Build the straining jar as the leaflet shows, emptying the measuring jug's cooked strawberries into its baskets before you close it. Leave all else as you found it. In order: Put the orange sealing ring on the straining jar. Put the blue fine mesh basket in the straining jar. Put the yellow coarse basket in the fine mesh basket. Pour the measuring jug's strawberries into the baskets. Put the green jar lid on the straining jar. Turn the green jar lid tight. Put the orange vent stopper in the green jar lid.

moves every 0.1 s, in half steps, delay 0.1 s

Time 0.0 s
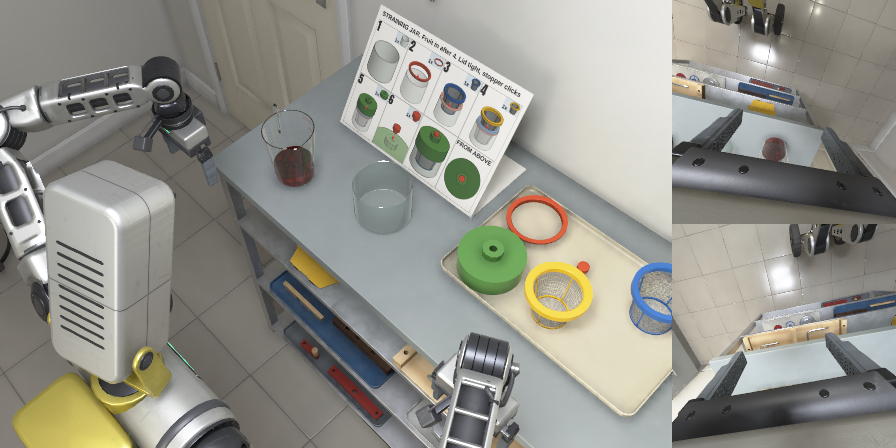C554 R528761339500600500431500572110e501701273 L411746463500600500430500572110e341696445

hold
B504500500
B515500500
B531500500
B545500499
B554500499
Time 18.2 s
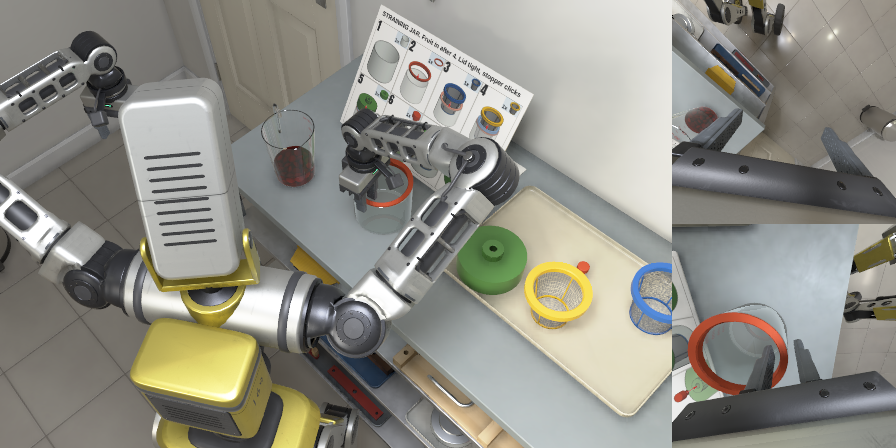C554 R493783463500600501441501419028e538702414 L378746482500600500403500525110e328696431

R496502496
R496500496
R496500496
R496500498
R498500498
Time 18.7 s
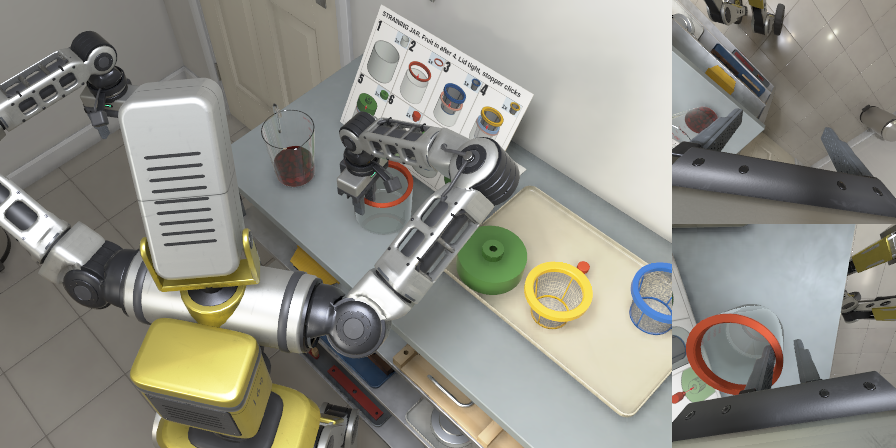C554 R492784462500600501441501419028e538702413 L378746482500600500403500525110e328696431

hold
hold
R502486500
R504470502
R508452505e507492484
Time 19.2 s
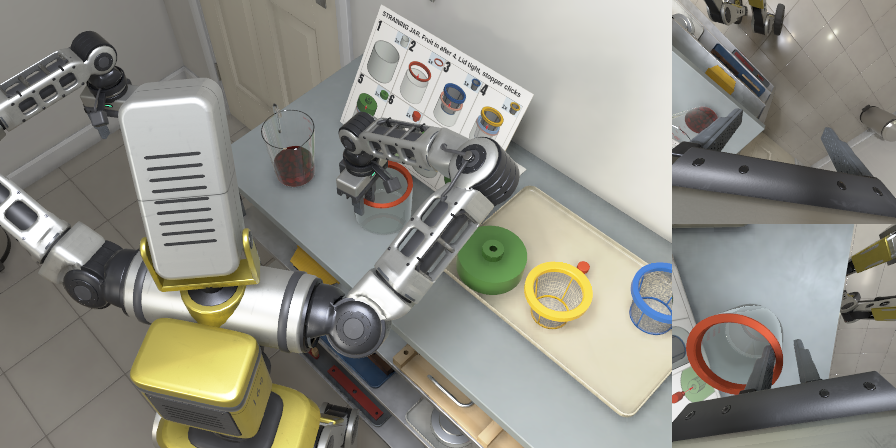C554 R492783462500600501441501419028e538701413 L378746482500600500403500525110e328696431

R516444503500502500500
R537452492500506500500
R556466476498510500503
R571478459498514500500
R577484451500514500500
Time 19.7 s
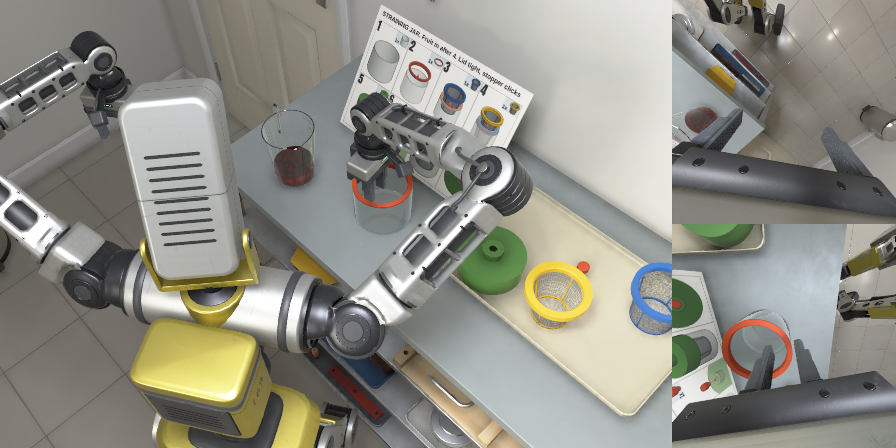C554 R500771460500600500438500422031e543699405 L378746482500600500403500525110e328696431

R576486447500514500500
R574488447500514500503
R573488449498516498500
R575490451498516498500e535544428
R575486453498516500500
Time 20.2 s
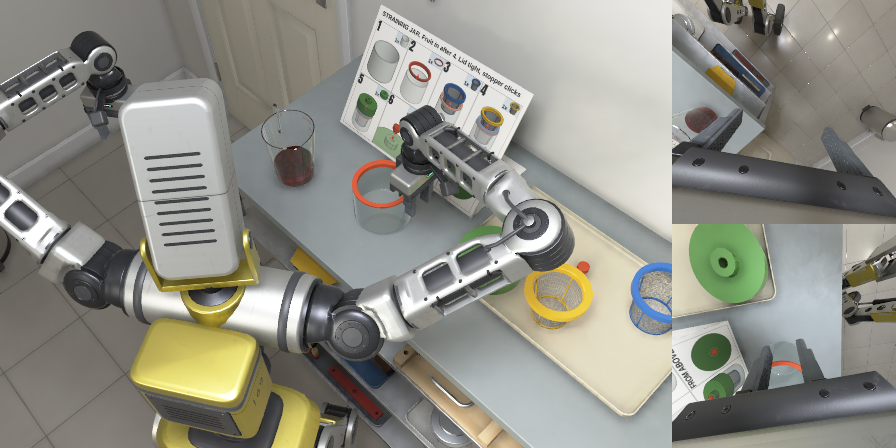C554 R520767446500600501427500431034e554705383 L378746482500600500403500525110e328697431

R577484455500516500500
R579490457500514498500
R581498459498514498503
R585504461498514498500
R589506462498512498500
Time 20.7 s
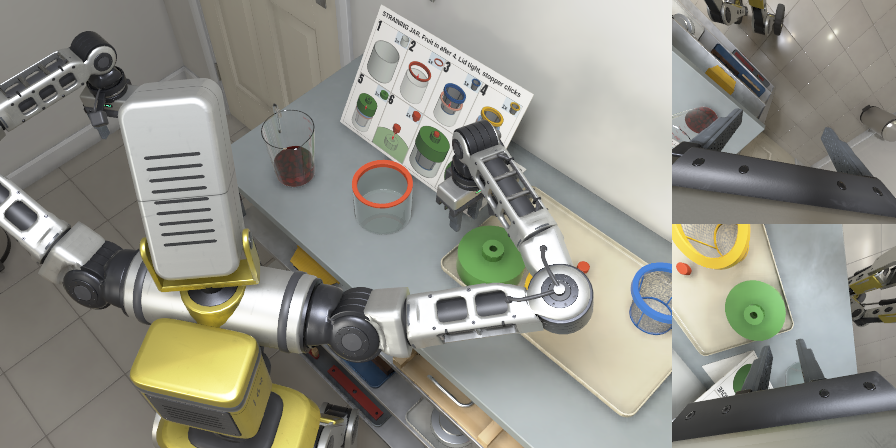C554 R540764434500600501419500442036e561719366 L378746482500600500403500525110e328696431

R587510462498512500500
R585510461500512500500
R587510462500512498500
R587510460498512498500
R585508459498514498500
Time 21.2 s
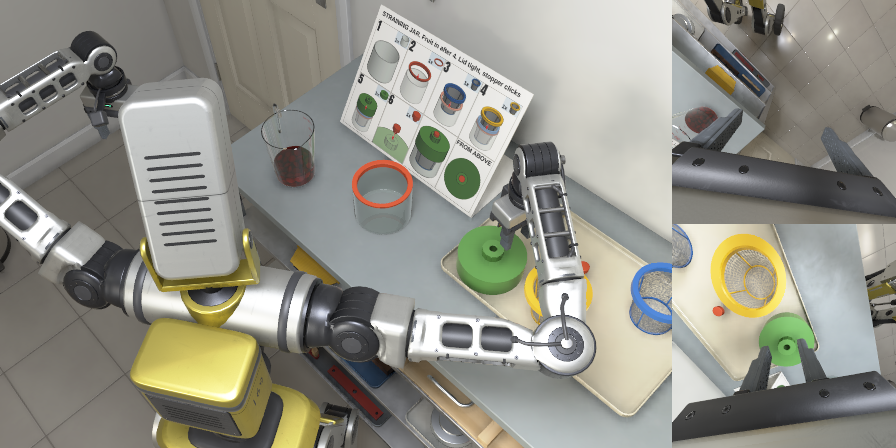C554 R563767424499600501413500451037e562736356 L378746482500600500403500525110e328696431

R583506461498514498500
R585506463498512498500
R586508466500512498500
R587510464500512498500e498502494
R587512460498512498503e498494494
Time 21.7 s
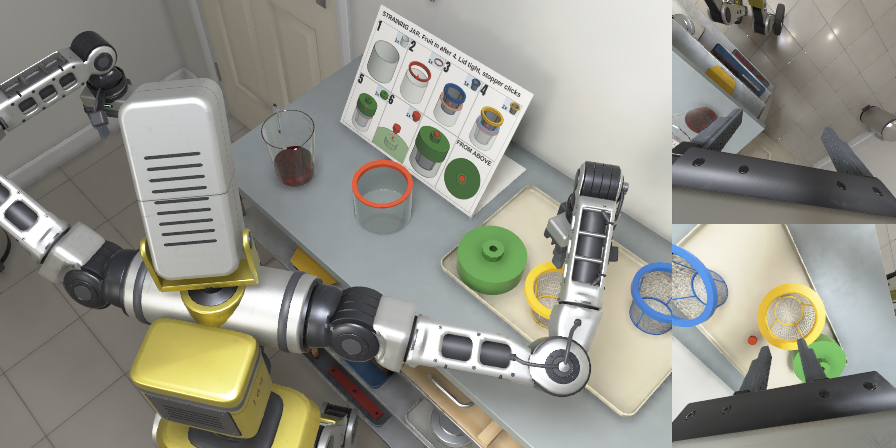C554 R585769413499600500408500461037e561744353 L378746482500600500403500525110e328696431

R585510457498512498500
R585506461500512498500
R578504467500512496500
R570504472500510496500
R556504478498508498500
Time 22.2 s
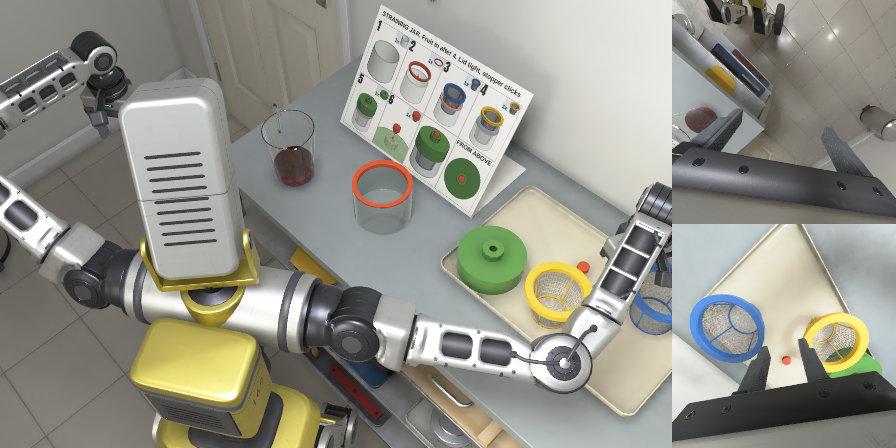C554 R607772403500600500404500472040e561741354 L378746482500600500403500525110e328696431

R543502483498506498500
R525498492
R510498497
hold
hold
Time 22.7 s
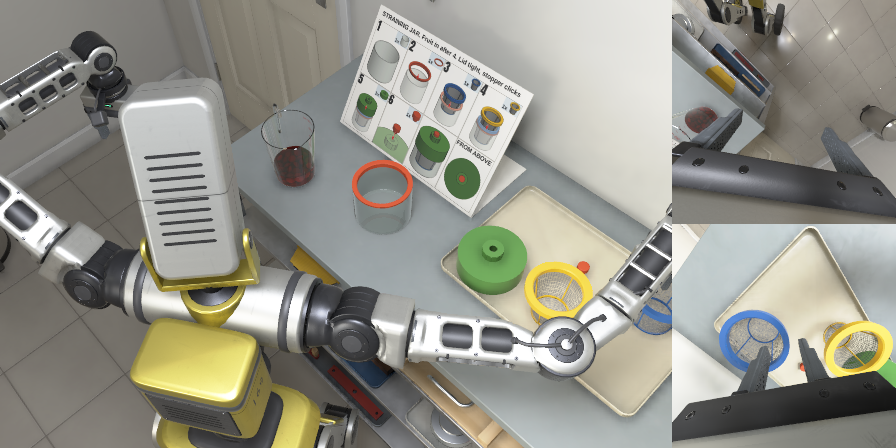C554 R616772399500600500403500476040e562736356 L378746482500600500403500525110e328696431

R500504502
R500510504500500500496
R500516506
R500520506500500500494
R498524506
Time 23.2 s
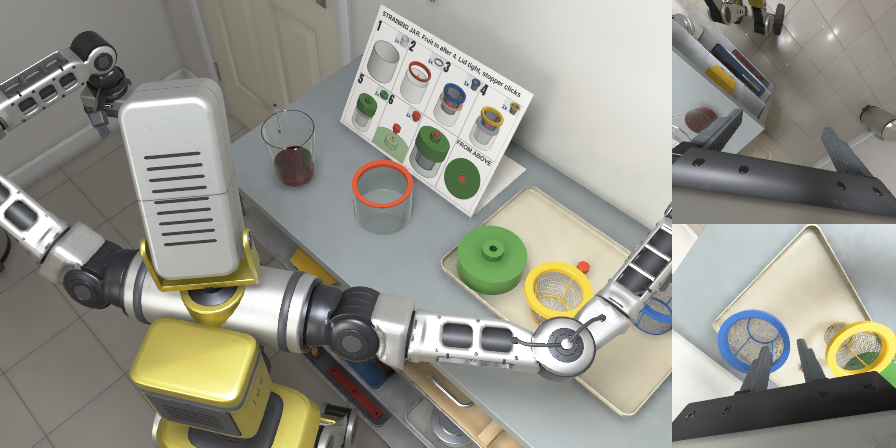C554 R616774400500600500403500476036e562736356 L378746482500600500403500525110e328696431

R498526506
R500526506
R500528504502500500497
R500526500
R500522500
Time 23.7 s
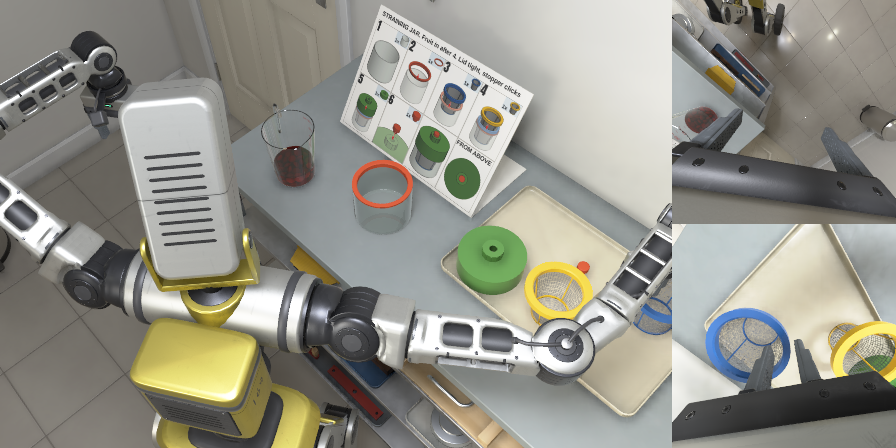C554 R616781401500600500403500476029e561737355 L378746482500600500403500525110e328696431

R500518500
R498512500
R500506500
hold
hold
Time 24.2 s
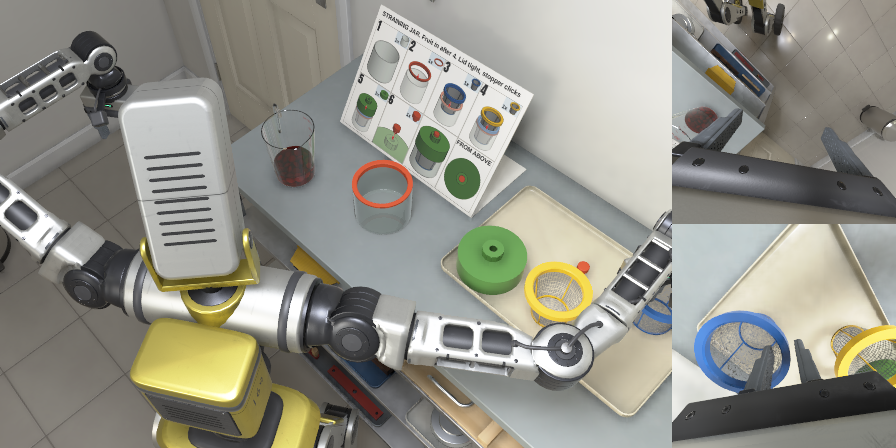C554 R615786401500600500403500476029e561739355 L378746482500600500403500525110e328696431

hold
R500500500500500500492
hold
R500500500500500500492
hold
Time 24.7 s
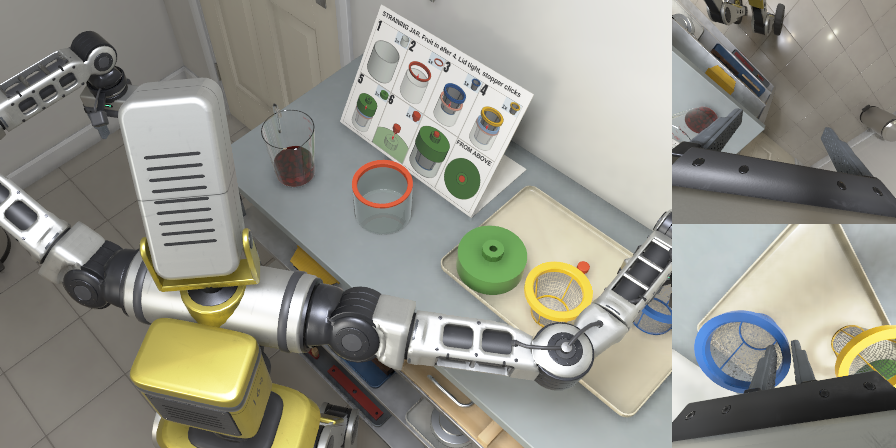C554 R615786401500600500403500476013e561739355 L378746482500600500403500525110e328696431

R500500500500500500495
hold
R500500500500500500496
hold
R500500500500500500496
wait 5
Re500510502 Le500500500
hold
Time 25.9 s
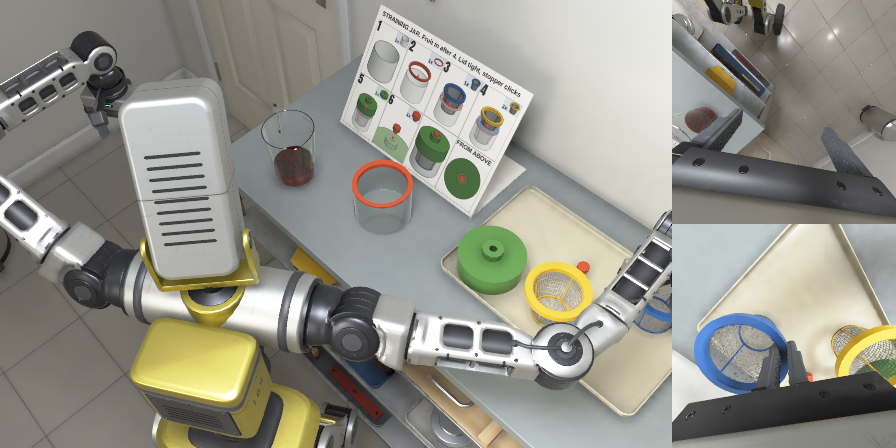C554 R615786401500600500403500476011e561739355 L378746482500600500403500525110e328696431

Re500514502 Le500500500
hold
Re500520506
Re499524508
Re497532510
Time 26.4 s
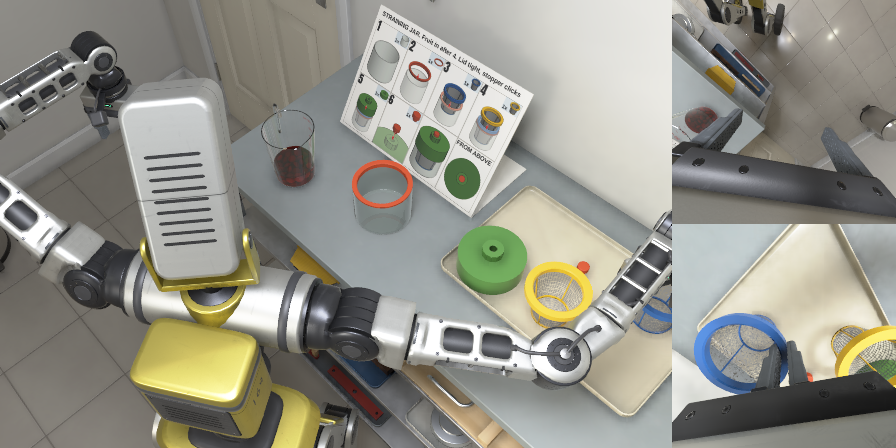C554 R615786401500600501403500476011e561743356 L378746482500600500403500525110e328696431

Re497528510
R500496500e497522510
R498486500e500504504
R496472498e502486498
R496456498
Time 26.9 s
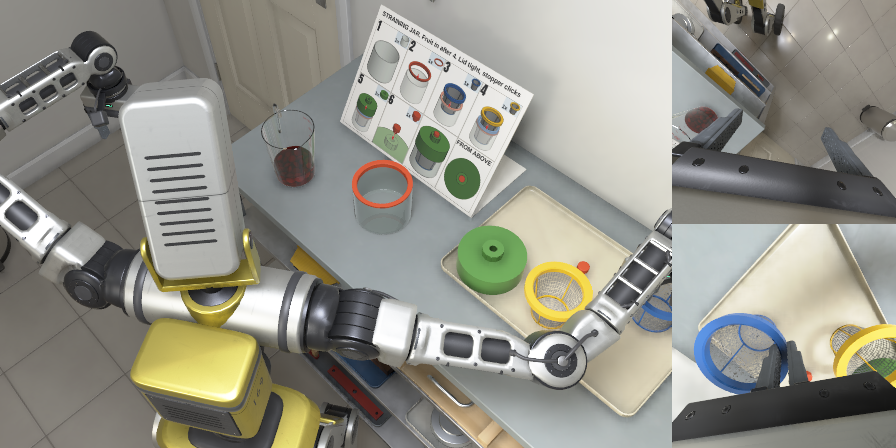C554 R615784401500600500403500476011e561748358 L378746482500600500403500525110e328696431

R494444500
R494440502
R494440502e501424486
R490442501e497430488
R482446501e497464492
